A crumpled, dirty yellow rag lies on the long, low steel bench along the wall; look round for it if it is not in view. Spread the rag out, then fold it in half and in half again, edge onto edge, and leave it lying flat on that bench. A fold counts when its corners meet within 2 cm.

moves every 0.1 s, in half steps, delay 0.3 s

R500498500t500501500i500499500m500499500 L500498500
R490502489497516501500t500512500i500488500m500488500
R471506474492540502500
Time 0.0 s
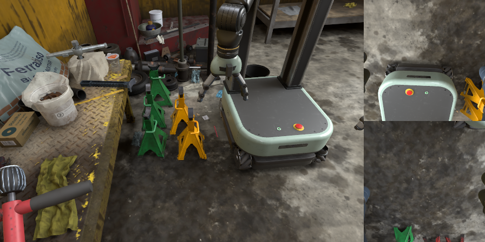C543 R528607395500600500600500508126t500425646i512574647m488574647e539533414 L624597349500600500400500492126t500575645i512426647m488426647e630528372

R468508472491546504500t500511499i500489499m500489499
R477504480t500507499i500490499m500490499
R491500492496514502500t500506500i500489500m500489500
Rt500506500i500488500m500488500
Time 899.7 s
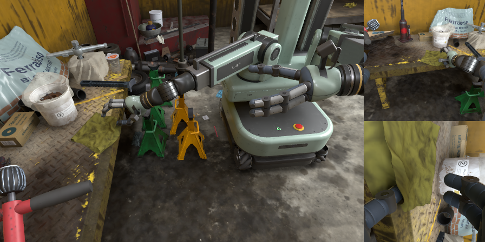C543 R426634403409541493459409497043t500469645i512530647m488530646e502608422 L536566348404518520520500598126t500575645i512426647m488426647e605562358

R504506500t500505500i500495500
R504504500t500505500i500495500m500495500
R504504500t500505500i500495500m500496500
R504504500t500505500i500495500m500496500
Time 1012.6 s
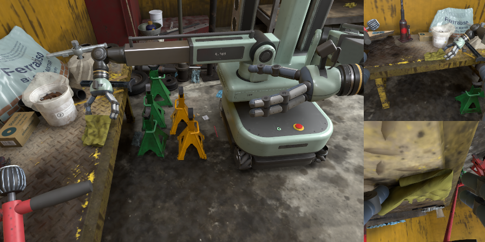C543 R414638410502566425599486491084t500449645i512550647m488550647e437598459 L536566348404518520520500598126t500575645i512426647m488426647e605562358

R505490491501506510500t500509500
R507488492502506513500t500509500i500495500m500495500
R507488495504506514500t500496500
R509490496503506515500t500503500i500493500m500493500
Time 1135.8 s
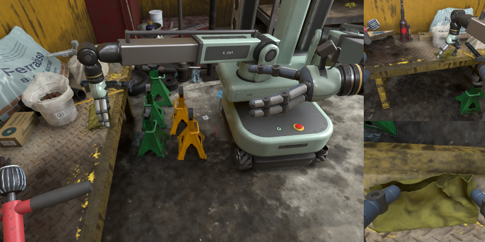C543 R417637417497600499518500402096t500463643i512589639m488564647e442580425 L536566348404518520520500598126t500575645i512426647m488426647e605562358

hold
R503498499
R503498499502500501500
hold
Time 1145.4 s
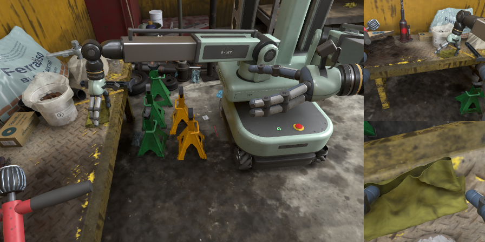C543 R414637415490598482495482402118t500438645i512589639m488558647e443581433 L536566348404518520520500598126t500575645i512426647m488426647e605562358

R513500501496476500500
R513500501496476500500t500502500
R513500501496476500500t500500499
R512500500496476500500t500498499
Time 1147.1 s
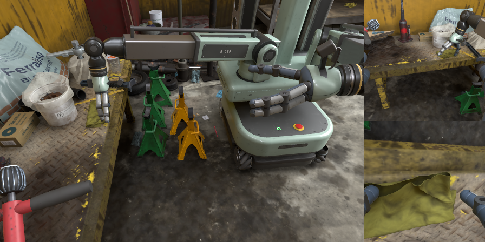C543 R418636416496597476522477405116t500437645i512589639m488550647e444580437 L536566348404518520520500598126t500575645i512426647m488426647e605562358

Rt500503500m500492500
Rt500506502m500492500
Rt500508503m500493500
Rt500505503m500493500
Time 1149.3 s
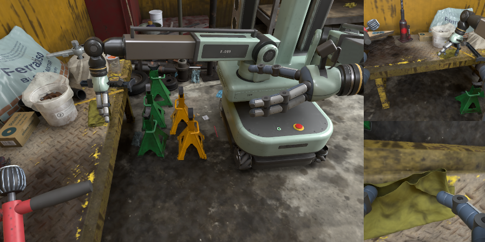C543 R418636416496597476522477405103t500435645i512589639m488522646e444580437 L536566348404518520520500598126t500575645i512426647m488426647e605562358

Rt500500501
R504504498500496500500t500498500
R504504498504492498500t500495499
R505506499506490497500t500493497
R504506500509488496500t500496498
R505506499511492497500t500501499
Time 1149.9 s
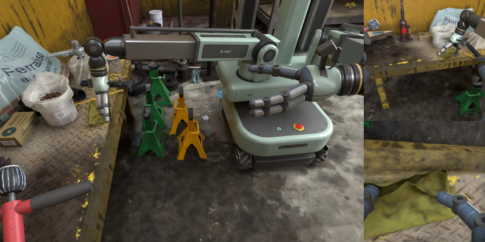C543 R418636416496597477523478405103t500436647i512589639m488522646e444580437 L536566348404518520520500598126t500575645i512426647m488426647e605562358

R504506498514494499500t500504501
R503508495518498501500
R503508495520498502500t500503501
R502510497521500503500
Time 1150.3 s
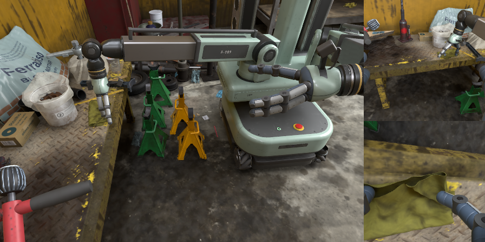C543 R418637416499599483528484405106t500432645i512589639m488522646e443580434 L536566348404518520520500598126t500575645i512426647m488426647e605562358

R502510497519500504500
R502506497514500504500
hold
R501500498
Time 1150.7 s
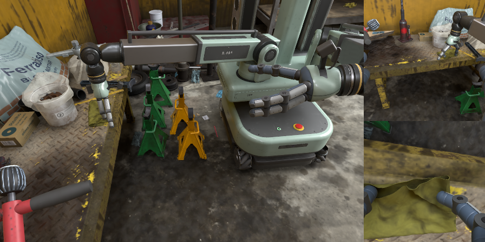C543 R419639416498600495529495404104t500435645i512589639m488522646e443581428 L536566348404518520520500598126t500575645i512426647m488426647e605562358

hold
hold
Rm500507501
hold
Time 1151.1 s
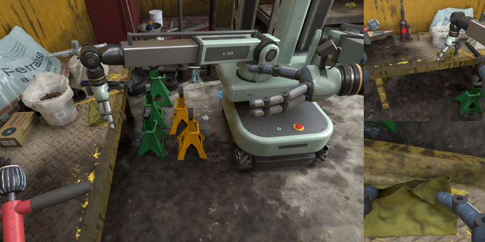C543 R419639415497600499529500404103t500435646i512589639m488521646e444582425 L536566348404518520520500598126t500575645i512426647m488426647e605562358

hold
Rm500507501
Rm500507501
Rm500507501
Rm500507501
Rm500507501
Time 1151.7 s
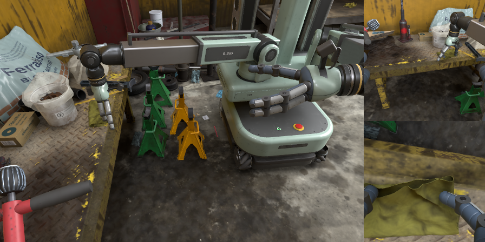C543 R419639415497600499529500404105t500436646i512589639m488526646e444582425 L536566348404518520520500598126t500575645i512426647m488426647e605562358

Rm500507501
Rm500507501
Rm500507501
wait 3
R500502500498500499500
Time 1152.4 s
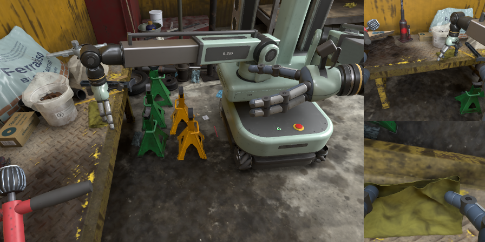C543 R419639415497600499529500404108t500436646i512589639m488532646e444582425 L536566348404518520520500598126t500575645i512426647m488426647e605562358

R500504500494500499500
hold
Rt500501500
Rm500503500
hold
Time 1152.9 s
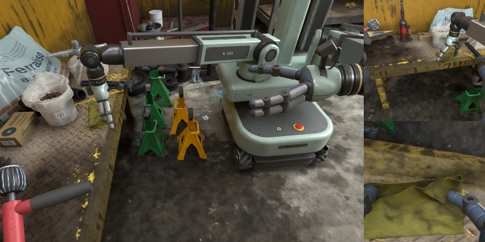C543 R419639415497600497528498404109t500436645i512589639m488534646e444582425 L536566348404518520520500598126t500575645i512426647m488426647e605562358

R501504498
hold
Rm500508500
hold
Rm500508500
Rm500508500
hold
Rm500505501
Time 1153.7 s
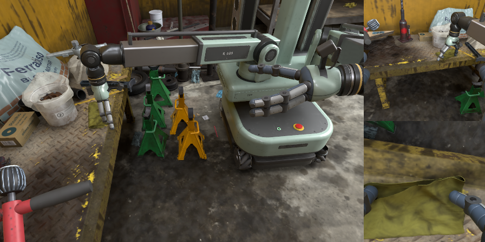C543 R419639415497600497528498404111t500435645i512589639m488538646e444582425 L536566348404518520520500598126t500575645i512426647m488426647e605562358

Rm500504501
hold
hold
hold
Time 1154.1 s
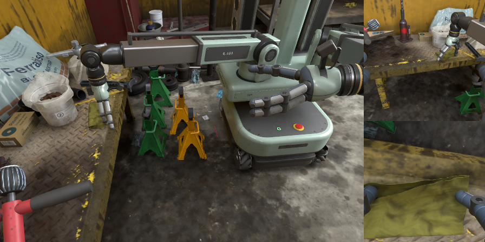C543 R419639415497600497528498404115t500435645i512589639m488545647e444582425 L536566348404518520520500598126t500575645i512426647m488426647e605562358

Rm500508500
hold
Rm500508500
Rm500506500
Rm500505500
hold
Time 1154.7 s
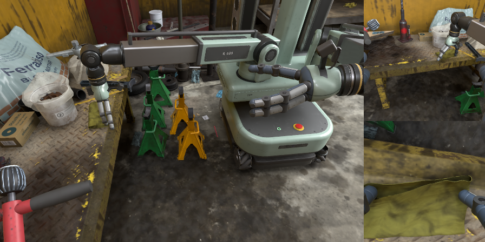C543 R419639415497600497528498404117t500435645i512589639m488550647e444582426 L536566348404518520520500598126t500575645i512426647m488426647e605562358

hold
Rt500503501
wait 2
R500498500
R500494500
R500488500
R500484500
R502480501
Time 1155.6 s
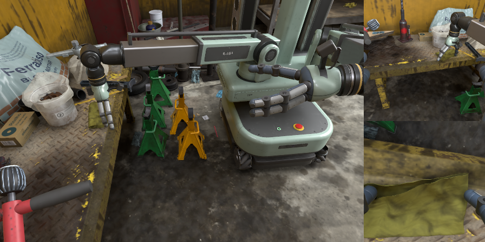C543 R419639415497600498528499404121t500435645i512589639m488556647e444582425 L536566348404518520520500598126t500575645i512426647m488426647e605562358

R502480501
hold
hold
Rt500501500
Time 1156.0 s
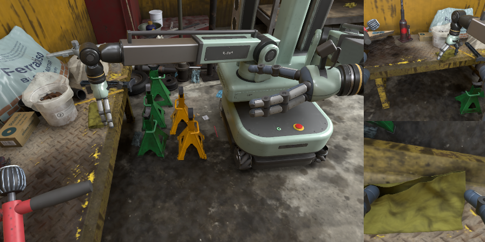C543 R419637415497600497529497404118t500437646i512589639m488556647e444580426 L536566348404518520520500598126t500575645i512426647m488426647e605562358

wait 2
R503494499498506499500t500507500i500473508m500489500
R504490498498514499500
R507484495496526500500m500489500
R510478494494536499500t500503500i500486501m500489500
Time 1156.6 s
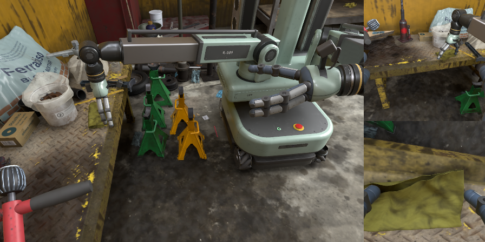C543 R419636415497600496528497404117t500438646i512589639m488556647e444579426 L536566348404518520520500598126t500575645i512426647m488426647e605562358

R513476494494544499500t500503500i500489500m500489500
R515476495494546499500t500503500i500489500m500488500
R513480494494548499500t500505500i500489500m500488500
R513482494494548499500t500508500i500489500m500489500
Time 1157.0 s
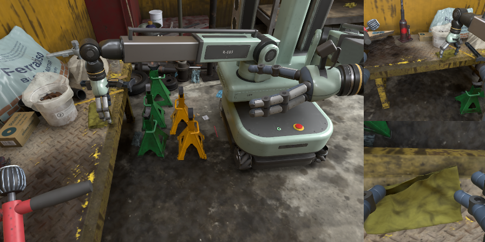C543 R420634415497600494513494401088t500445646i512560647m488542647e445578426 L536566348404518520520500598126t500575645i512426647m488426647e605562358

R511484493494548499500t500510500i500489500m500494500
R511484493492546498500t500510500i500489500m500495500
R511488493492546498500t500509500i500488500
R510490494494546499500t500511500i500488500
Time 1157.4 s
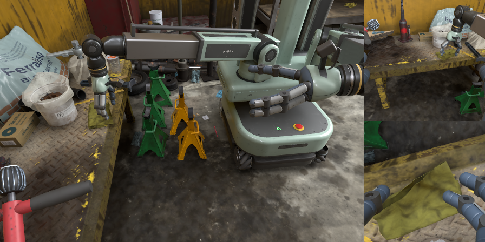C543 R422631414496600492485491401069t500452646i512547647m488528647e447575427 L536566348404518520520500598126t500575645i512426647m488426647e605562358

R510492494493548500500t500512500i500488500
R510494492495548501500t500512500i500495500
R510496492494548503500t500506500i500494500
R510498492495546504500t500502499i500498499m500499499
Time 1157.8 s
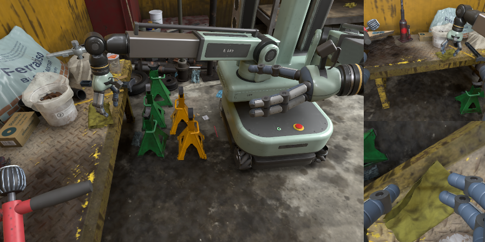C543 R423629412494599489459488409048t500464646i512533647m488525647e450574428 L536566348404518520520500598126t500575645i512426647m488426647e605562358

R510500492496546507500t500505499i500494499m500497499
R507502492496546507500t500502500i500498500m500501500
R507502492496548507500m500501500
R507504492494548506500
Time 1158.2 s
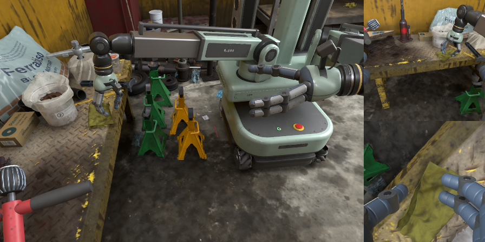C543 R425629411490599488437484424037t500472646i512527647m488524647e453574427 L536566348404518520520500598126t500575645i512426647m488426647e605562358

R508506491496548507500
R508508491496546507500
R506508490497542505500
R504506493497538505500
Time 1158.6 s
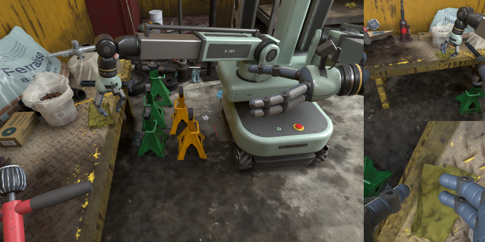C543 R425630410483598489419480445034t500474646i512526647m488525646e458575426 L536566348404518520520500598126t500575645i512426647m488426647e605562358

R504506493497532505500
R505506496498526503500
hold
R501500498499508502500
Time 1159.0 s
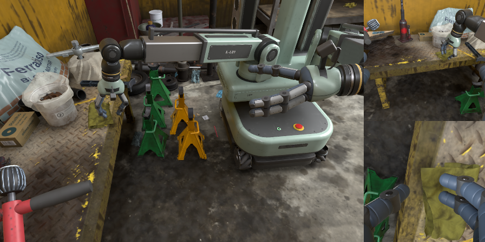C543 R426632408477597492409476467034t500474646i512526647m488525646e462577423 L536566348404518520520500598126t500575645i512426647m488426647e605562358

hold
hold
hold
R502506501
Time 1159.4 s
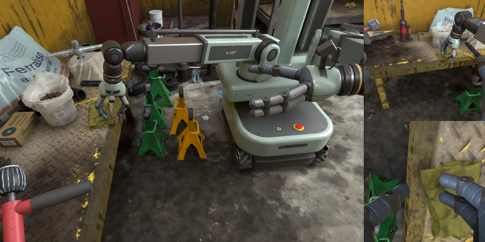C543 R426633408475597493406475476034t500474646i512526647m488525646e464578422 L536566348404518520520500598126t500575645i512426647m488426647e605562358

R502514501
R502522501
R502522501
R502520501
R500516500
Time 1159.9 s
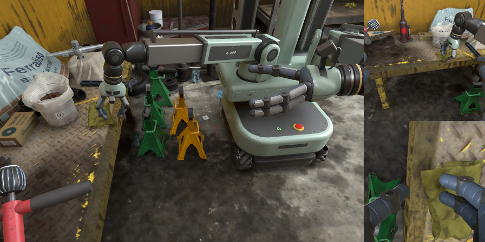C543 R426634408475597493406474476034t500474646i512526647m488525646e464579422 L536566348404518520520500598126t500575645i512426647m488426647e605562358

R500514500
R500512500
R502512501
R502510501
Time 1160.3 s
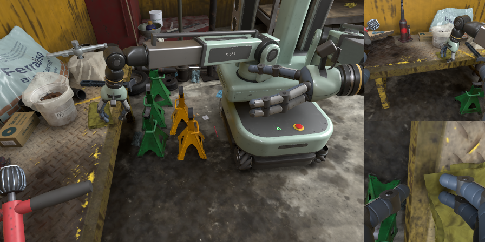C543 R426638408475597493406474476034t500474646i512526647m488525646e464583422 L536566348404518520520500598126t500575645i512426647m488426647e605562358

R502506501
hold
Ri500499500
R500500500
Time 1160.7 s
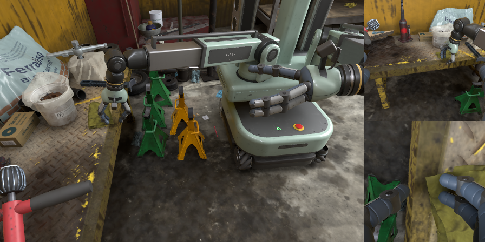C543 R426640408475597493406474476034t500474646i512526647m488525646e464585422 L536566348404518520520500598126t500575645i512426647m488426647e605562358

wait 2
R498498499501500494500t500506500i500489500m500490501
R496496500502500489500m500490500
R494496499501500494500t500506500i500494500m500495500
R494500499500500500500t500506500i500495500m500495500
R495502497498500508500t500503499i500498499m500497499
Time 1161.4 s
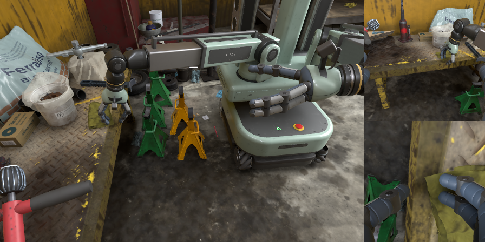C543 R426641408475597493406475476032t500475646i512525647m488524647e464585422 L536566348404518520520500598126t500575645i512426647m488426647e605562358

R495500497498500511500t500506498i500495499m500494499
R495502497497500512500t500502499i500499500m500499500
R495500497497500510500t500506498i500497499m500497499
R496500500498500508500t500511496i500495498m500495498
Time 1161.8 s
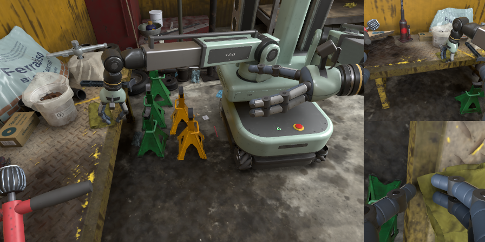C543 R425640408476597493406475476016t500482646i512515647m488516646e462584422 L536566348404518520520500598126t500575645i512426647m488426647e605562358

Rt500512496i500494498
Rm500496499
hold
Rt500511497
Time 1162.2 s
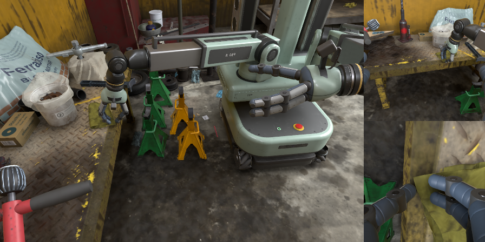C543 R425640408471596492408470476014t500482645i512512645m488513645e465585423 L536566348404518520520500598126t500575645i512426647m488426647e605562358

Rt500510497i500501500m500501500
R498498499t500507498i500503501m500503501
R508496502498500503500t500499499i500510502m500510502
R511494502499502506500t500490500i500518502m500517502
R509492501499504506500t500486501i500519502m500518502
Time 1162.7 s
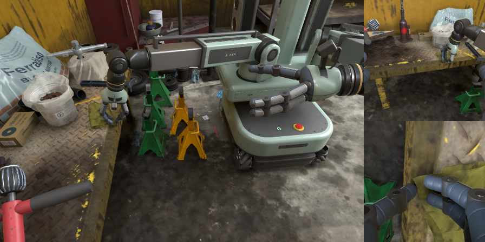C543 R425640408471595492408470476009t500482645i512508644m488510644e465585423 L536566348404518520520500598126t500575645i512426647m488426647e605562358

R503492499499506506500t500488501
R497494498
R494498499i500503500
R494500499
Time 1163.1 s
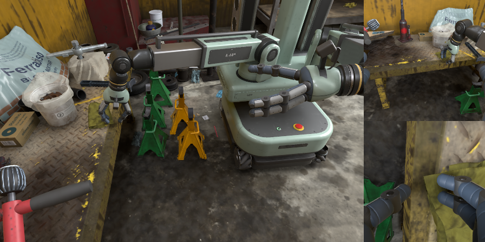C543 R426640408468595492408467478035t500473646i512525647m488526647e468585423 L536566348404518520520500598126t500575645i512426647m488426647e604562358

R496502500
R497502501
R499504502
R502504501
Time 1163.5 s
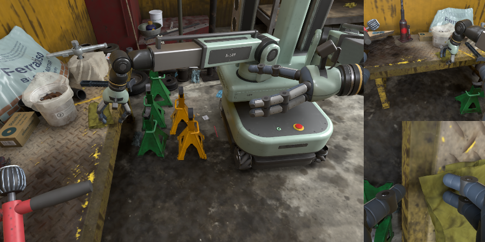C543 R425640408467594492408466479043t500469646i512530647m488530647e468586423 L536566348404518520520500598126t500575645i512426647m488426647e605562358

R502506501
R502506501
hold
hold
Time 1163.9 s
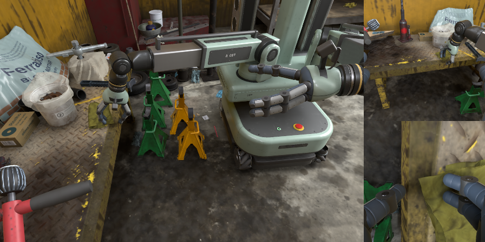C543 R425641408467594492408466479043t500469646i512530647m488530647e468586423 L536566348404518520520500598126t500575645i512426647m488426647e605562358

R504500500
R509500501
R512500500
R513500501
R515500502
